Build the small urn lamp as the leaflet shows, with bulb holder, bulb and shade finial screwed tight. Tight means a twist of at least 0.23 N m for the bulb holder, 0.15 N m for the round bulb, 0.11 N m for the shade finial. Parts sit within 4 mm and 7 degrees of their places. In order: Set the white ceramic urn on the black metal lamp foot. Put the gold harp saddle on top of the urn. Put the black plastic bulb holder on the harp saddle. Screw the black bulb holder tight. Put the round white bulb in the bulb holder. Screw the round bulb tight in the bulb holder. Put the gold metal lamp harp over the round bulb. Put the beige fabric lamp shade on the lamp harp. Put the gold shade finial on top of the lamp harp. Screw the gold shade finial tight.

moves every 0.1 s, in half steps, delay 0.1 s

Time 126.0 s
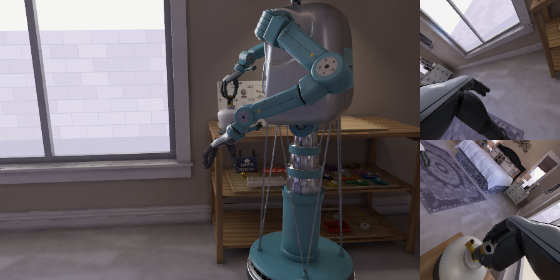C513 R522538683500600501402501480021t514527624i524563625m507564625e607464715 L507586526500600500584500446096t515512623i521394624m504394625e582505481

R498502502500590500500
R497502504500600502500
R497502504500604502500
R499502504500604500500t504517496e415520481
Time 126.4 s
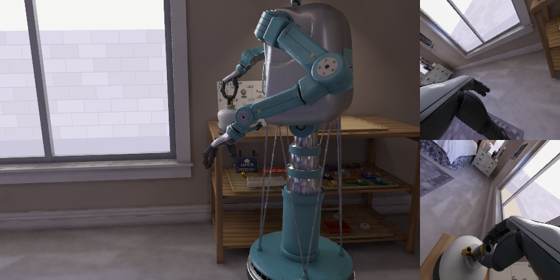C513 R522538683500600500410500543021t515527624i524563625m507564625e600472714 L507586526500600500584500446096t515512623i521394624m504394625e582505481

R498502502502604500500e406512472
R498502502502604500500e403510464
R498502502502604498500e410516461
R498502502502604498500e414502459
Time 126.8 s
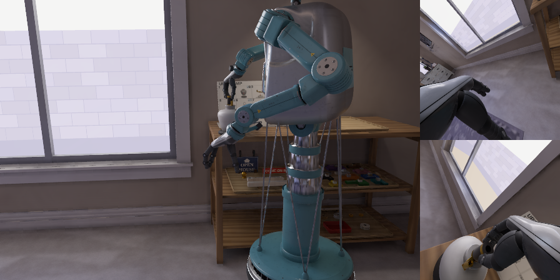C513 R522538683499600499462500593021t515527625i524563625m507563625e582474708 L507586526500600500584500446096t515512623i521394624m504394625e582505482

R498502502502604498500t504516496e418472456
R500502502502588498500t502507498i499497499m500498499e434460460
R500500502502566498500t501500500i500501500m501500500e458480471
R498500502500538498500t501499500m500501500e480498484
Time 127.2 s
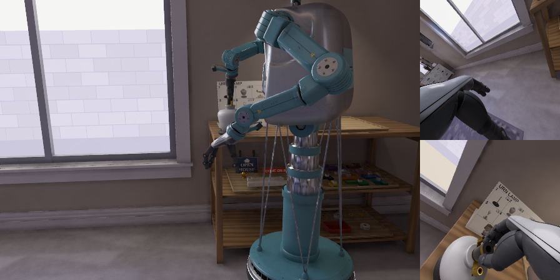C513 R522538683499600500527500596022t514526625i524563625m507564625e569469701 L507586526500600500584500446096t515512623i521394624m504394625e582505481

R500502502500516498500t501499500i500502500m500502500e491502493
Rt501499500i500503500m500502500e498500498
R500500500t502497500i500504500m500504500
R500500500500488498500t502492500i500510500m500509500
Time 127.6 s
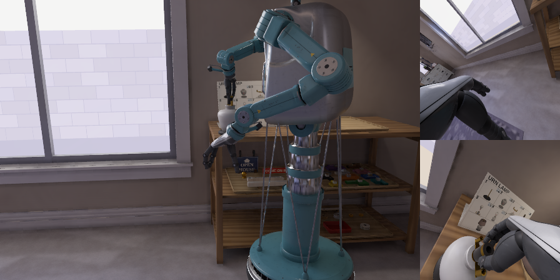C513 R522538684500600501538500592028t513523625i524566625m507566625e568469700 L507586526500600500584500446096t515512623i521394624m504394625e582505481

R500500500500468500500
R500500500500440500500t500497499
R500500498500416500500t500501500
R500500498500404498500t500502500e555472533
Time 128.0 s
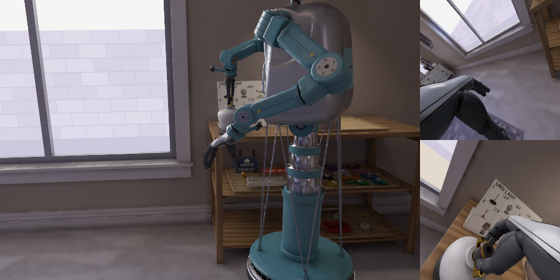C513 R522538684500600501508499600043t515517624i524575625m507575625e573467704 L507586526500600500584500446096t515512623i521394624m504394625e582505481

R500498500500400500500e567470536
R500498500500400500500e578476538
R502500498498398500500e587484535
R500500500498398500500e593486530
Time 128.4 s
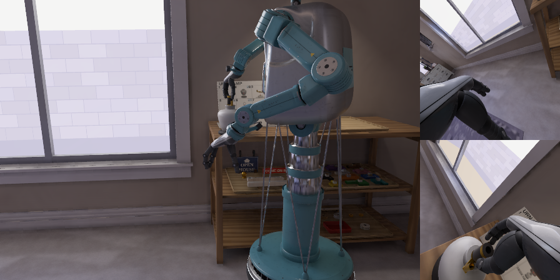C513 R522538683500600501440499580042t515518625i524575625m507575625e588462711 L507586526500600500584500446096t515512623i521394624m504394625e582506481

R500498500500400500500e586486523
R502500500500400500500e572484515
R500500502498402498500e551474507
R498498502498418500500e522466499
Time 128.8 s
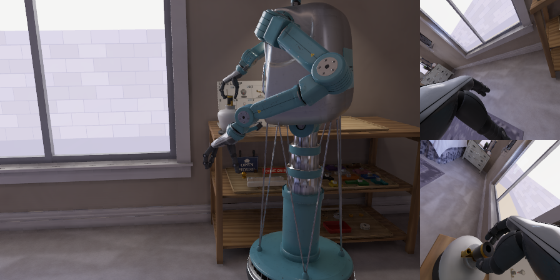C513 R522538683501600501402500518041t515519625i524575625m507575625e603458714 L507586526500600500584500446096t515512623i521394624m504394625e582505481

R498498502498440500500e499462494 Le500498498
R498498500498454500500e487458490
R498500502498458500500e480464488
R497498504500458500500e492490497
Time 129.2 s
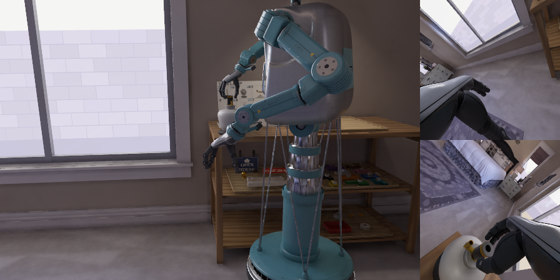C513 R522538683500600500403500475041t515519625i524575625m507575625e601450712 L507586526500600500584500446096t515512623i521394624m504394625e582505481

R496500502502456500500e507534509
R502502498500450500500e516568514
R502502500500446500500e514576512
R500498500500442500500e501568506
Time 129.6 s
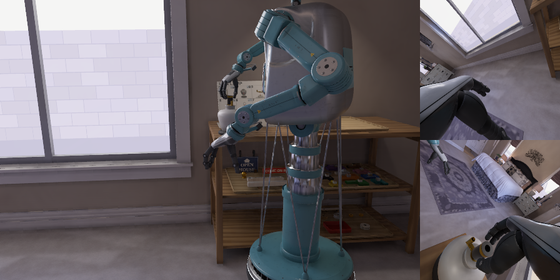C513 R522537683500600500417500444041t515519625i524575625m507575625e603460714 L506586526500600500584500446096t515512623i521394624m504394625e582505481

R502502500500426500500e476560499
R500500500500408500500e448542491
R500500500500400500500e427528483
R500500498500402500500t500503500i500497500m500497500e418518476
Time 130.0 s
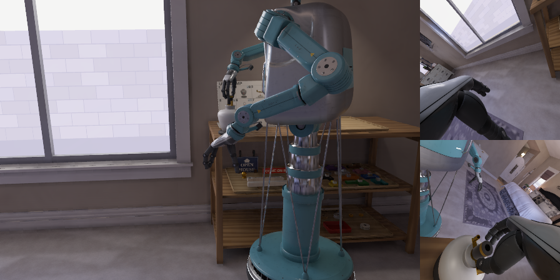C513 R522537683500600500460500408041t515519625i524575625m507575625e594470713 L507586526500600500584500446096t515512623i521394624m504394625e582505481

R500500498500420500500t500506500i500495500m500495500e430510475
R500500498500444500500i500495500e449502478
R500500500502470500500t500505500i500495500m500495500e472500487
Rt500505500i500495500m500495500
